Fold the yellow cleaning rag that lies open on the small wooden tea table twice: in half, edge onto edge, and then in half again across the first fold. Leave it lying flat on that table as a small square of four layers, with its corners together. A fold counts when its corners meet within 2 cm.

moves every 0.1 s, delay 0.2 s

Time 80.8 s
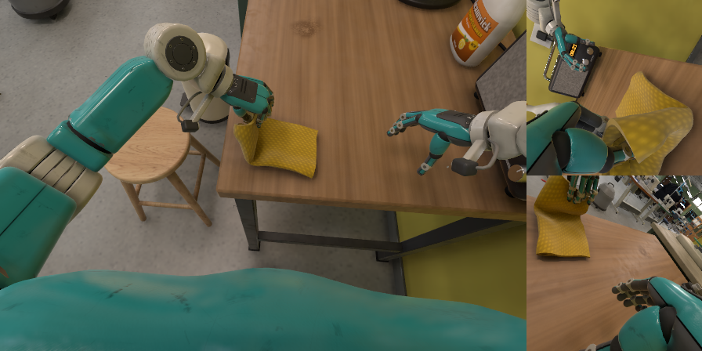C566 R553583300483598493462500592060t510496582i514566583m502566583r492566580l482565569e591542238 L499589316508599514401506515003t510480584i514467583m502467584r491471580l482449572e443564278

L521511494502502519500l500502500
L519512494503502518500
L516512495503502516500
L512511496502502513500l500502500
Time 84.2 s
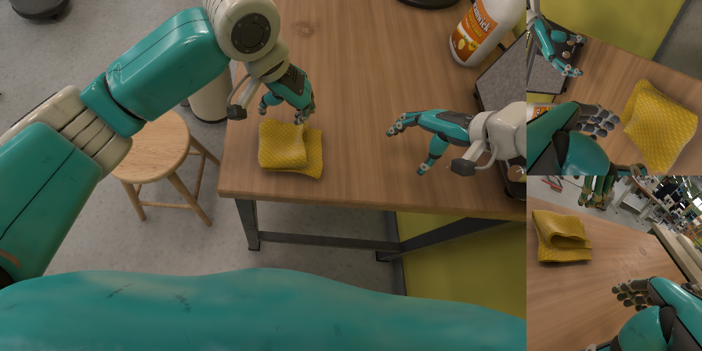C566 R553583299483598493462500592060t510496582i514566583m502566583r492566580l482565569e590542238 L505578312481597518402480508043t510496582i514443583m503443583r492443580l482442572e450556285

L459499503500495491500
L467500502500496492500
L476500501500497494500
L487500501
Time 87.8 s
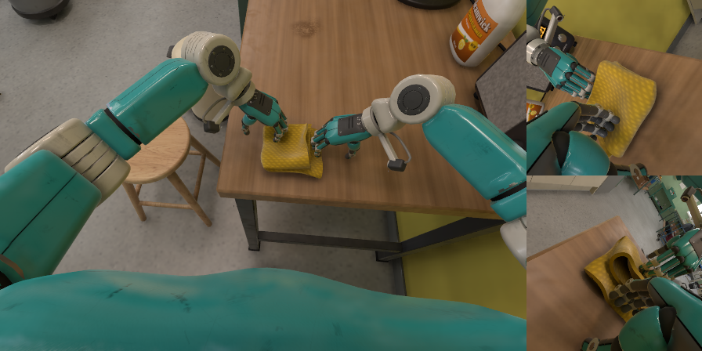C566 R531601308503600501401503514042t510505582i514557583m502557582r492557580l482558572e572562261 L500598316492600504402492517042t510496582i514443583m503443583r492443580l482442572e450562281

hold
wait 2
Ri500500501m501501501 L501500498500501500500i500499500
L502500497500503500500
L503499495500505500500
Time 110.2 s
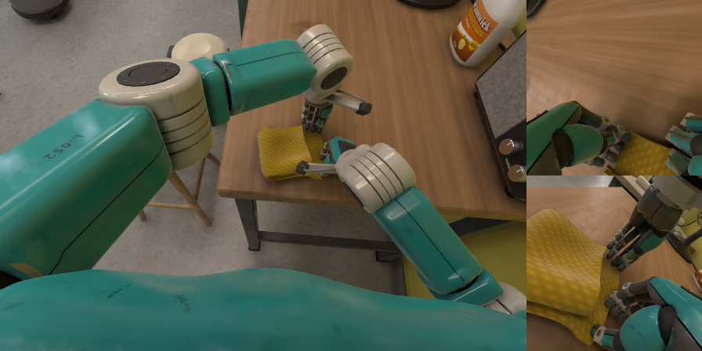C566 R526601303479598505523500597017t510518582i514545582m502545583r492544581l482546572e561578241 L525599320491592463461462416000t509462580i514469582m503468583r492472581l482470572e477549288

hold
hold
Rt498497501
Ri499501500
hold
hold
hold
Rt498497500
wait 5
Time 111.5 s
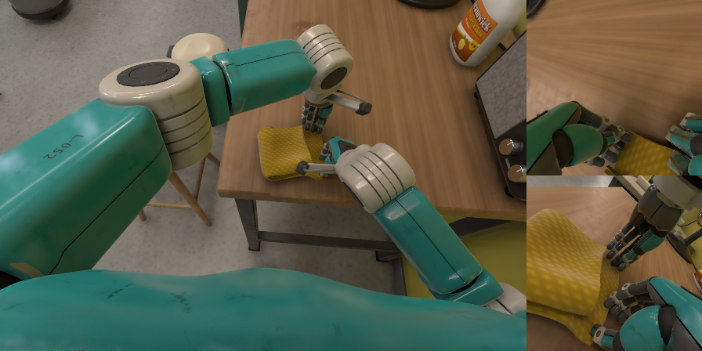C566 R526601303479598505523500597017t510518582i514544583m502545583r492544581l482546572e561578241 L525599320491592463461462416000t509462580i514469582m503468583r492472581l482470572e477549288

Rt498498501
Ri501500500
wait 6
Ri499501501
hold
hold
Ri500501500
Li498513493
Rt498497500
hold
Ri500501500
hold
R500500499 L499497499
R500494499i500501500 L500491500
R500488498501499500500t498489501i499509500m500507500r500508500l500507500 L500486501t505481487m501508495r500499500
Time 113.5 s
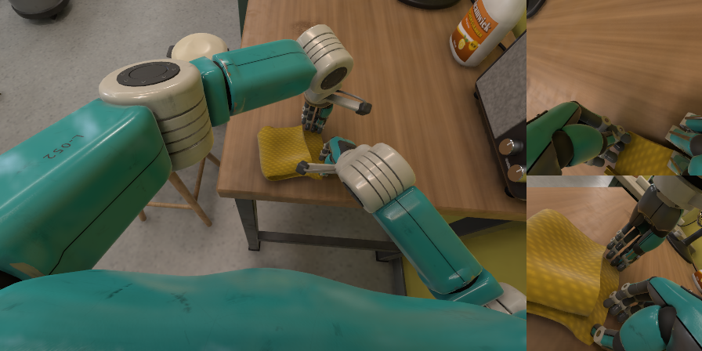C566 R526601303479598505523500597017t510518582i514544583m502545583r492544581l482546572e561578241 L525599320491592463461462416000t509461579i514469582m503468583r492472581l482470572e477549288

R498486496506495499500t499483500i500514499m500512500r500509500l500513500 L499488501501502499500t503494496i499503498m500500498r499492501l498494501
R496489494511491498500t501490500i500511500r500510500l500511500 L497492501502505498500t501514503i500487502m499485501r498480502l497482502
R494492492513488497500i500505500r500507499 L496495501502506497500t501532503i501477501m499478500r499473501l499474500
R493493493513488498500t502501499 L497495501502505498500t501531504i500477501m500481501r500482499l501480499
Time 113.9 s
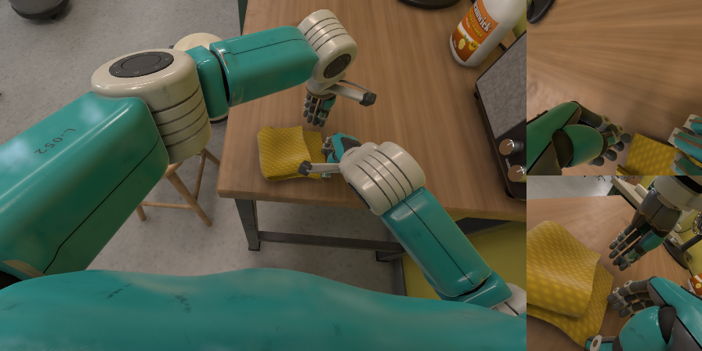C566 R526597302480597511517492598042t508504582i514556583m502555583r492553581l481558572e563577239 L525595321491593464458464417000t509461579i514467582m502465583r491464582l480463574e476547289

R492493494513489498500t501501500 L496496501502505498500t501525502m501487499r502492498
R491495495513489498500 L496496501502506498500r502496498l502496499
R490497495513489498500 L496496501502506498500r501497499l501498499
R489498496513488498500 L496496501502505498500
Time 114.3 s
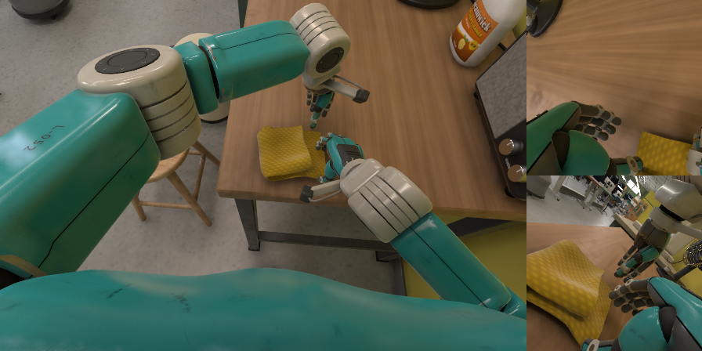C566 R523594300480594526500473596043t510505582i513557583m502557583r492557580l482559572e566576235 L524594322491594467450467420038t510493583i514445583m502445583r492446581l481443573e473547290

R489499497513489498500 L497496501502505497500
R490501498512489497500 L497496501502505497500
R491502499512489498500 L496496501502505498500
R492503500511490498500 L496496500502505499500
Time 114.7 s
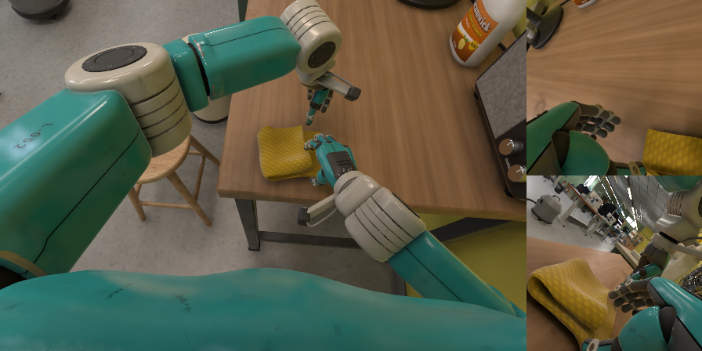C566 R519594299478590538486458590042t510505582i513557583m502557583r492557580l482559572e567575232 L523592323492595470444471423040t509494583i514444583m502444583r492444580l482442572e471547290

R494504500509493499500 L497496500501504499500
R495504500506495499500 L498497500501503499500
R497502499503497499500
hold
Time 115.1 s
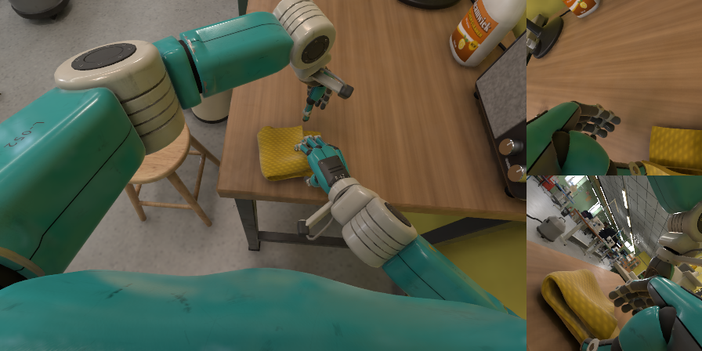C566 R517595300475584548474447580042t510505582i513557583m502557583r492557580l482559572e568575230 L522591324491596473438473426040t509494583i514444583m502444583r492444580l482442572e470547291

hold
R497498502
R494497505
R495499506
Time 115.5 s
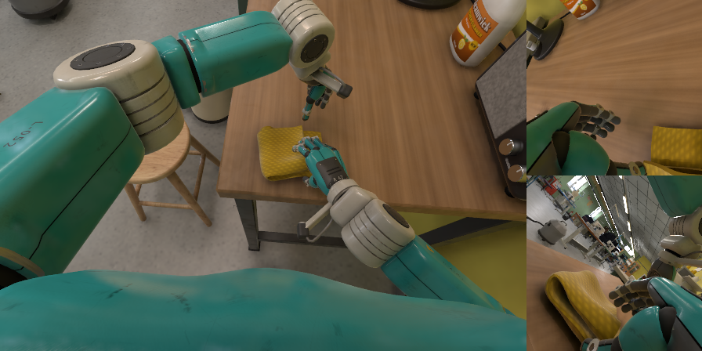C566 R516595300475584549472446579042t510505582i513557583m502557583r492557580l482559572e567575230 L522591324491596473438474426040t509494583i514444583m502444583r492444580l482442572e469547291

R497502505
R498505504
R498507503t500504500i500496500m500495500r500495500l500496500
R499506501
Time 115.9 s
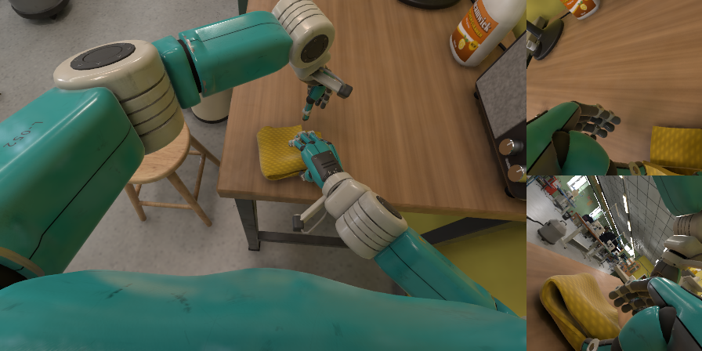C566 R515596303475584549472446579042t510505582i513557583m502557583r492557580l482559572e566576233 L522591324491596473438474426040t509494583i514444583m502444583r492444580l482442572e469547291

R500503498t500504500i500496500m500495500r500495500
R500502497t500504500i500495500m500494500r500495500l500497500
R500501497t500504500i500495500m500494500r500495500l500496500
R500501497t500504500i500495500m500494500r500495500l500496500
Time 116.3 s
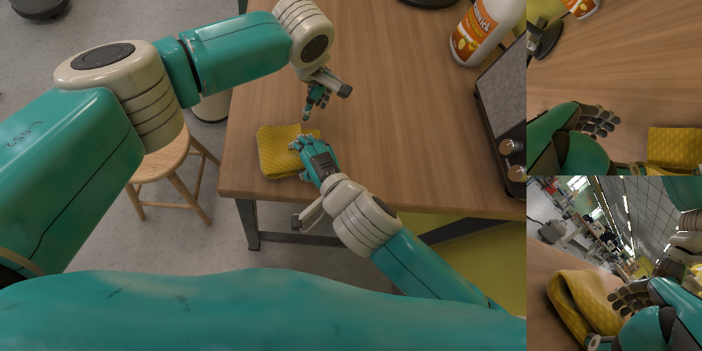C566 R515598303475584549472446579033t510509582i513553583m502551583r492552580l482554572e565577233 L522591324491596473438474426040t509494583i514444583m502444583r492444580l482442572e469547291

R500501497t500504500i500494500m500494500r500496500l500497500
R500502497t500505500i500494500m500494500r500496500l500496500
R500502497t500505500i500494500m500494500r500496500l500496500
R500501497t500505500i500494500m500494500r500496500l500496500
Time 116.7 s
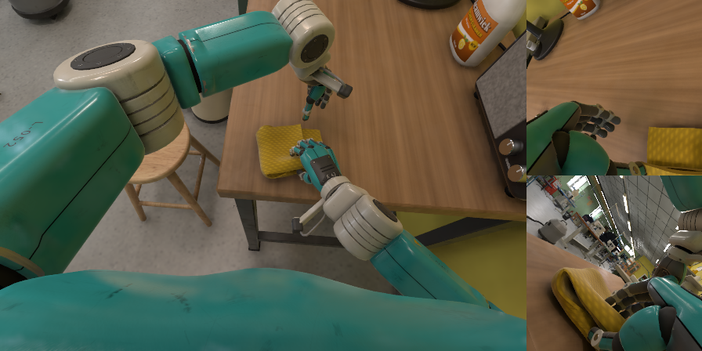C566 R515599302475584549472446579019t510515582i513545583m502543583r492546580l482549572e565577231 L522591324491596473438474426040t509494583i514444583m502444583r492444580l482442572e469547291

R500501497t500504500i500494500m500493499r500496500l500495500
R501502497t500505500i500493500m500493499r500496500l500495500
R501502496t500506500i500492500m500492499r500496500l500494500
R500502496t500507499i500491498r500496500l500494500
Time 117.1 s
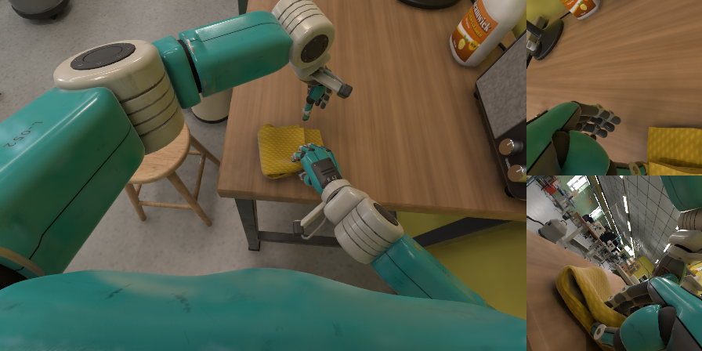C566 R515599301475584549472445579011t510519583i513540584m502539584r492541580l481543572e565577230 L522591324491596473438474426040t509494583i514444583m502444583r492444580l482442572e470547291

R500502496t500508499i500489497m501496498r500495500l500494500
Rt500511497m501493497r500490500l501491500
Rt501521492i499486495m501490495
R499502499t503529486i498482492m501487494
